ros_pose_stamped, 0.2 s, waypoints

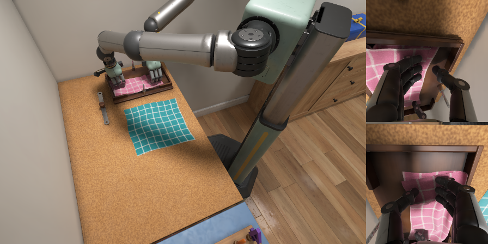R 549 25 33, -1 0 -100, -84 54 0, 33, tips 0 -26 145, 23 26 147, 0 25 147, -23 25 147. L 701 146 40, 12 -28 -95, 80 -54 26, 20, tips 0 20 145, 23 -18 147, 0 -18 147, -23 -18 147. Base. Camera 12 799 903, 23 -54 -81, -88 -47 7
right_pose: {position: {x: 0.5494, y: 0.0250, z: 0.0327}, orientation: {x: 0.477, y: -0.879, z: -0.001, w: 0.002}}
right_gripper: {position: 0.0333}
right_thumb: {thumb_x: 0.0000, thumb_y: -0.0262, thumb_z: 0.1450}
right_index: {index_x: 0.0230, index_y: 0.0257, index_z: 0.1467}
right_middle: {middle_x: 0.0000, middle_y: 0.0248, middle_z: 0.1466}
right_ring: {ring_x: -0.0230, ring_y: 0.0251, ring_z: 0.1467}
left_pose: {position: {x: 0.7011, y: 0.1455, z: 0.0401}, orientation: {x: 0.878, y: 0.454, z: -0.012, w: 0.153}}
left_gripper: {position: 0.0201}
left_thumb: {thumb_x: 0.0000, thumb_y: 0.0200, thumb_z: 0.1449}
left_index: {index_x: 0.0230, index_y: -0.0184, index_z: 0.1466}
left_middle: {middle_x: 0.0000, middle_y: -0.0179, middle_z: 0.1469}
left_ring: {ring_x: -0.0230, ring_y: -0.0179, ring_z: 0.1466}
base: {forward: 0.0000, left: 0.0000, turn_left: 0.000}

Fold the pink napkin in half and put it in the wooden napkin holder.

right_pose: {position: {x: 0.5561, y: 0.0130, z: 0.0287}, orientation: {x: 0.477, y: -0.879, z: -0.001, w: 0.004}}
right_gripper: {position: 0.0367}
right_thumb: {thumb_x: 0.0000, thumb_y: -0.0290, thumb_z: 0.1459}
right_index: {index_x: 0.0230, index_y: 0.0268, index_z: 0.1473}
right_middle: {middle_x: 0.0000, middle_y: 0.0245, middle_z: 0.1465}
right_ring: {ring_x: -0.0230, ring_y: 0.0250, ring_z: 0.1477}
left_pose: {position: {x: 0.7069, y: 0.1404, z: 0.0387}, orientation: {x: 0.878, y: 0.453, z: -0.013, w: 0.154}}
left_thumb: {thumb_x: 0.0000, thumb_y: 0.0203, thumb_z: 0.1452}
left_index: {index_x: 0.0230, index_y: -0.0207, index_z: 0.1474}
left_middle: {middle_x: 0.0000, middle_y: -0.0177, middle_z: 0.1469}
left_ring: {ring_x: -0.0230, ring_y: -0.0179, ring_z: 0.1467}
